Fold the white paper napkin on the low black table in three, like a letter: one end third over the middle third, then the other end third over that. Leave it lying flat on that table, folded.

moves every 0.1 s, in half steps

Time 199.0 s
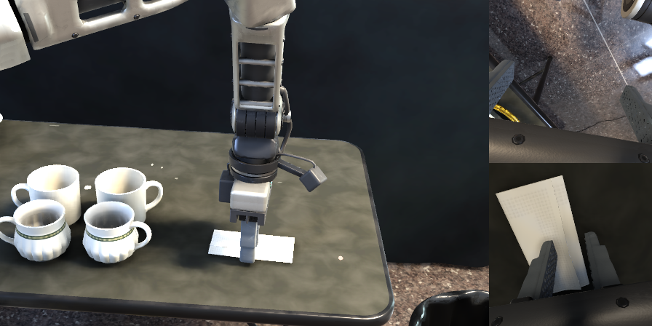C530 R511655442500600496486496401030e503536410 L366627388500600500426500433110e305579349

R500510500
R500506500
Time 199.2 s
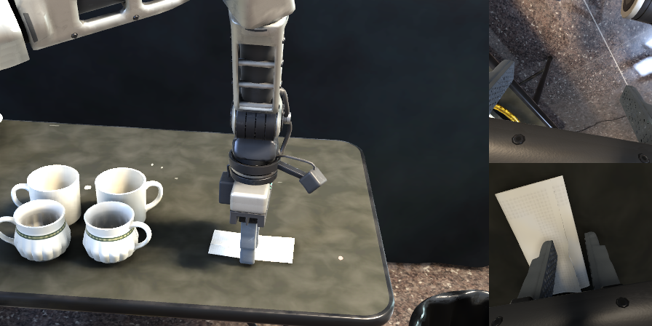C530 R511655442500600496486496401030e503537410 L366627388500600500426500433110e305579349

hold
hold
R500496500
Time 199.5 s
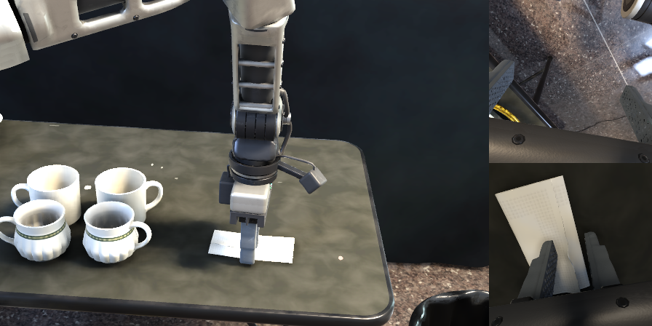C530 R511655442500600496486496401030e503537410 L366627388500600500426500433110e305579349

R500486500
R494480503
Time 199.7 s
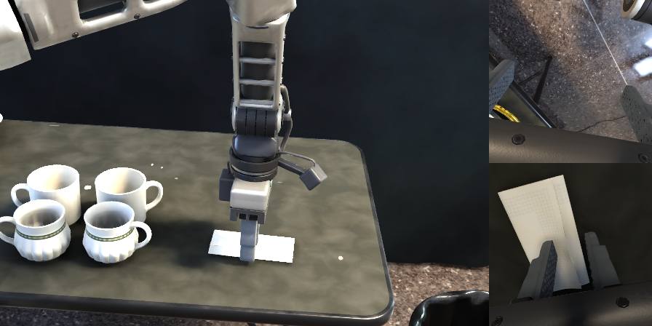C530 R511653442500600496486496401030e503536410 L366627388500600500426500433110e305580349

R487478504
R473486506
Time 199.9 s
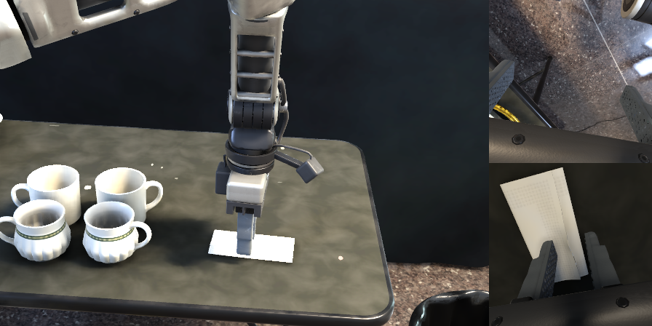C530 R509651443500600496486496401030e503534409 L366627388500600500426500433110e305579349

R462498506
R469510502
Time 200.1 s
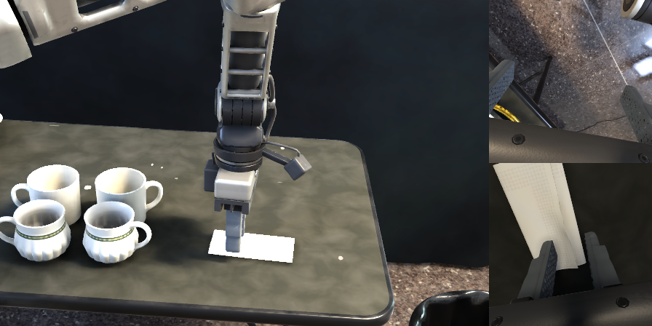C530 R505651443500600496486496401030e503533410 L366627388500600500426500433110e305579349

R485516498
R497518497
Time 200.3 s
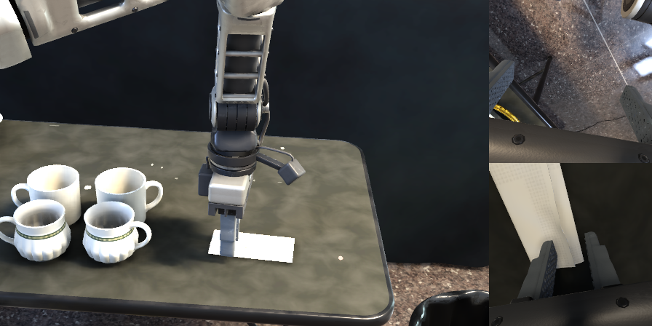C530 R504653443500600496486496401030e502534411 L366627388500600500426500433110e305579349

R499516499
R499514499
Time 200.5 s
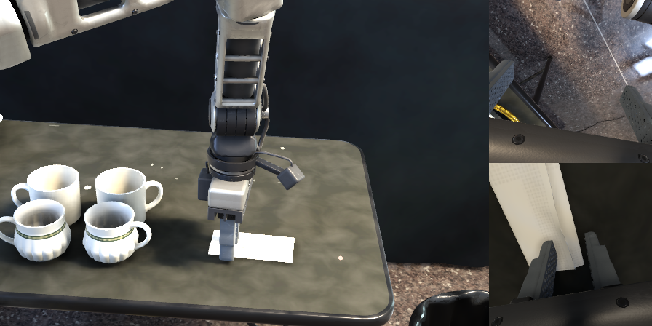C530 R503655443500600496486496401030e502535412 L366627388500600500426500433110e305579349

R500510500
hold
R501506499
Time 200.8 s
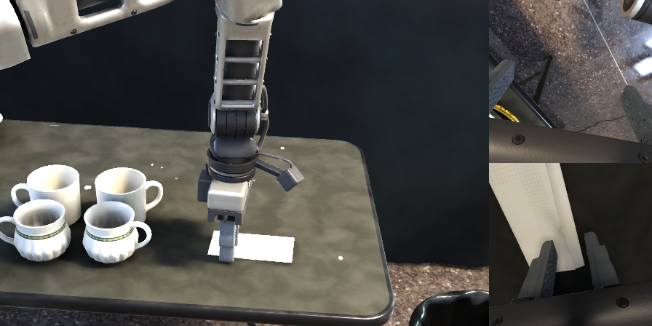C530 R504655443500600496486496401030e502536412 L366627388500600500426500433110e305579349

hold
hold
R501494499
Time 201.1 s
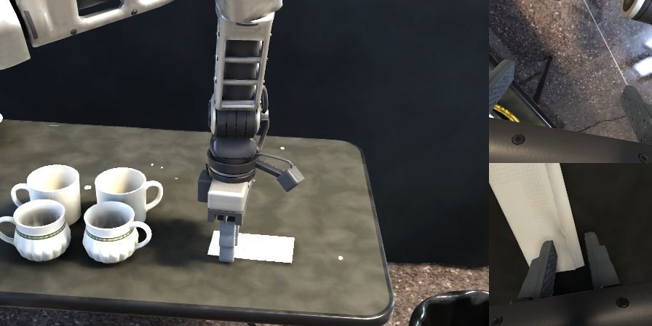C530 R504655443500600496486496401030e502536412 L366627388500600500426500433110e305579349

R501480499
R507458499
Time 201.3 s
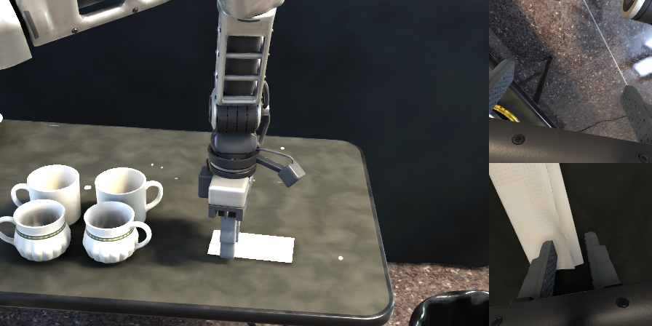C530 R504652443500600496486496401030e502534411 L366627388500600500426500433110e305580349

R513442496499500501540
R526434487499500501540
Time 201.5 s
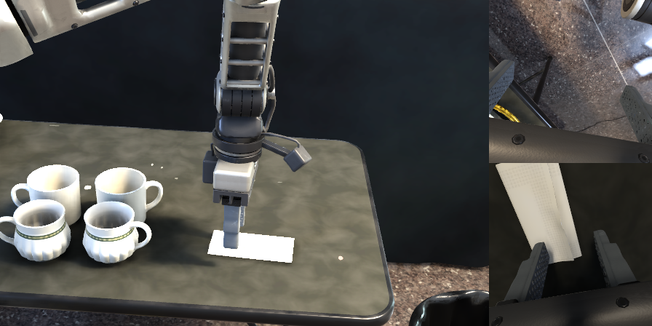C530 R506645442499600496486495401063e503530408 L366627388500600500426500433110e305579349

R539434477500500500540
R546434471500500500539
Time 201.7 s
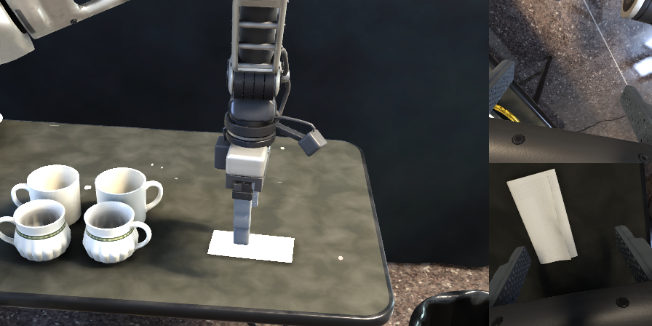C530 R510638439500600496486496401102e504526402 L366627388500600500426500433110e305579349

R545436469
R545436469
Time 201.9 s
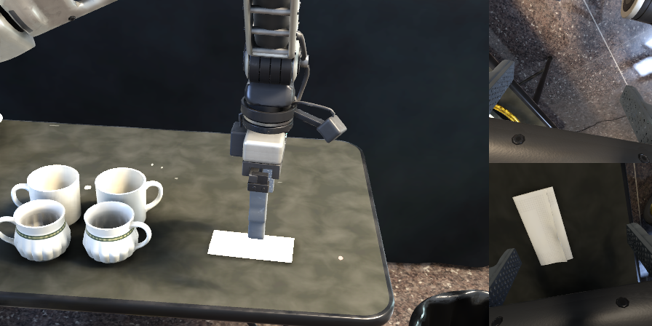C530 R515631436500600496486495401110e504522395 L366627388500600500426500433110e305579349

R542438472
R528460483
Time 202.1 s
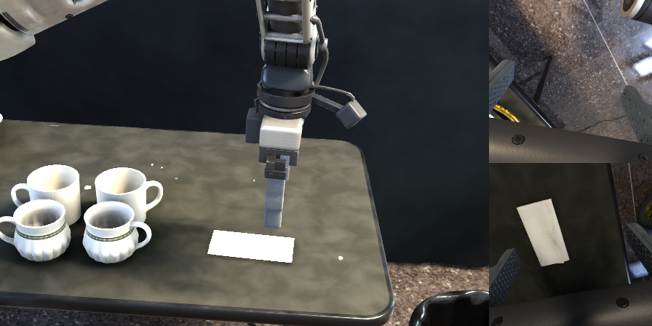C530 R520625433500600496486496401110e504519389 L366627388500600500426500433110e305579349

hold
hold
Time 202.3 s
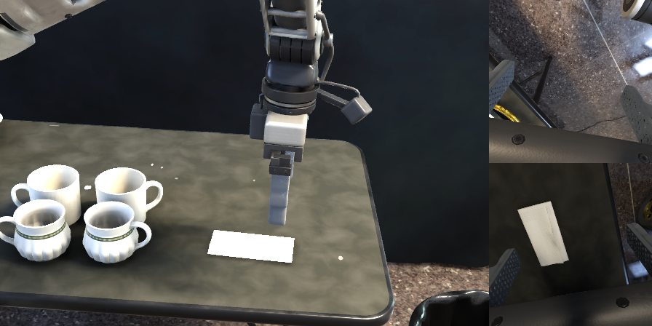C530 R520624433499600495486495401110e504518387 L366627388500600500426500433110e305579349

hold
hold
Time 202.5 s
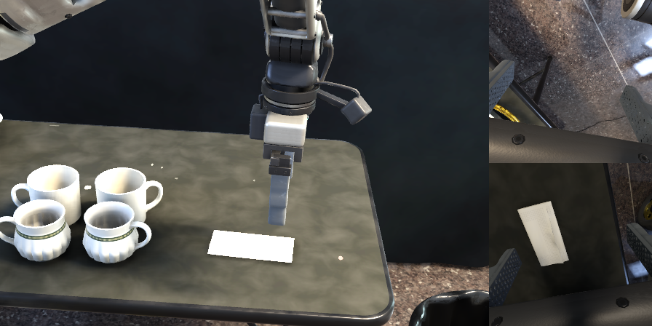C530 R520624433499600495486495401110e504518387 L366627388500600500426500433110e305579349

hold
hold
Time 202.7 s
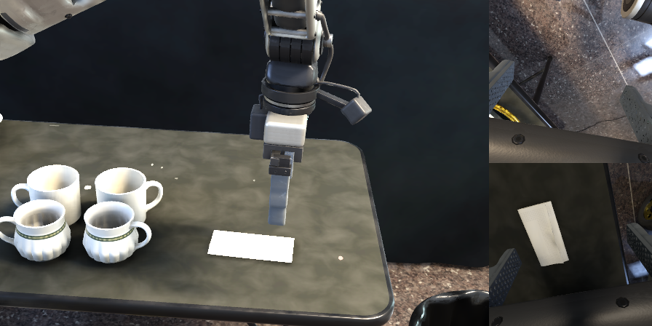C530 R520624433499600495486495401110e504518387 L366627388500600500426500433110e305579349

hold
hold
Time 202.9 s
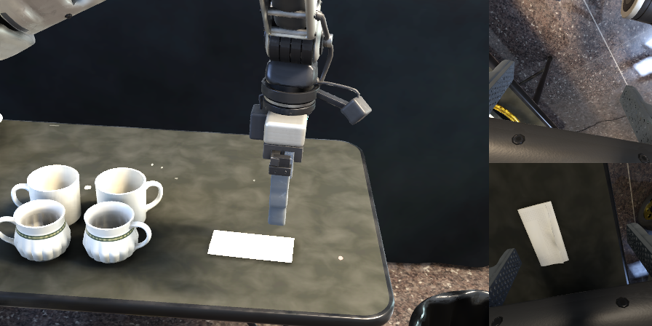C530 R520624433499600495486495401110e504518387 L366627388500600500426500433110e305579349

done
